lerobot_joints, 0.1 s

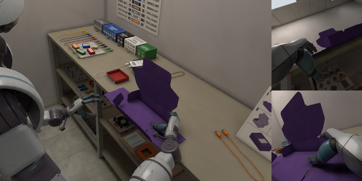R joints 38 31 -21 91 104 -32 -18, 758 -118 870, 16 88 -45, 90 6 43, 63, tips 39 20 153, 30 104 155, 6 103 155. L joints -2 24 -5 107 10 31 12, 555 236 797, 91 -29 -30, -29 7 -95, 100, tips 21 2 153, 30 -119 155, 6 -118 155. Torso joints 480. Base. Camera 69 -759 1697, 51 65 -57, 81 -58 6
{"right_j1.pos": 38.5, "right_j2.pos": 31.3, "right_j3.pos": -20.7, "right_j4.pos": 91.1, "right_j5.pos": 104.3, "right_j6.pos": -31.6, "right_j7.pos": -18.3, "right_grip.pos": 53, "right_thumb_x.pos": 39.5, "right_thumb_y.pos": 20.0, "right_thumb_z.pos": 152.9, "right_index_x.pos": 29.9, "right_index_y.pos": 104.0, "right_index_z.pos": 154.5, "right_middle_x.pos": 6.0, "right_middle_y.pos": 102.8, "right_middle_z.pos": 154.7, "left_j1.pos": -1.9, "left_j2.pos": 23.9, "left_j3.pos": -5.2, "left_j4.pos": 106.7, "left_j5.pos": 9.5, "left_j6.pos": 30.9, "left_j7.pos": 11.7, "left_grip.pos": 84, "left_thumb_x.pos": 20.9, "left_thumb_y.pos": 2.3, "left_thumb_z.pos": 152.7, "left_index_x.pos": 30.2, "left_index_y.pos": -118.6, "left_index_z.pos": 154.9, "left_middle_x.pos": 5.7, "left_middle_y.pos": -118.2, "left_middle_z.pos": 154.8, "t1.pos": 479.8, "forward.pos": 0.0, "left.pos": 0.0, "turn_left.pos": 0.0}

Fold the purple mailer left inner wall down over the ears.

{"right_j1.pos": 37.9, "right_j2.pos": 29.9, "right_j3.pos": -20.2, "right_j4.pos": 90.1, "right_j5.pos": 104.5, "right_j6.pos": -31.6, "right_j7.pos": -21.5, "right_grip.pos": 60, "right_thumb_x.pos": 21.0, "right_thumb_y.pos": 11.5, "right_thumb_z.pos": 153.4, "right_index_x.pos": 29.5, "right_index_y.pos": 101.4, "right_index_z.pos": 155.2, "right_middle_x.pos": 6.0, "right_middle_y.pos": 103.0, "right_middle_z.pos": 154.7, "left_j1.pos": -1.1, "left_j2.pos": 23.5, "left_j3.pos": -5.5, "left_j4.pos": 105.1, "left_j5.pos": 8.9, "left_j6.pos": 32.7, "left_j7.pos": 11.0, "left_grip.pos": 84, "left_thumb_x.pos": 21.0, "left_thumb_y.pos": 2.3, "left_thumb_z.pos": 152.7, "left_index_x.pos": 30.1, "left_index_y.pos": -117.7, "left_index_z.pos": 154.4, "left_middle_x.pos": 5.8, "left_middle_y.pos": -118.1, "left_middle_z.pos": 154.3, "t1.pos": 479.0, "forward.pos": 0.0, "left.pos": 0.0, "turn_left.pos": 0.0}
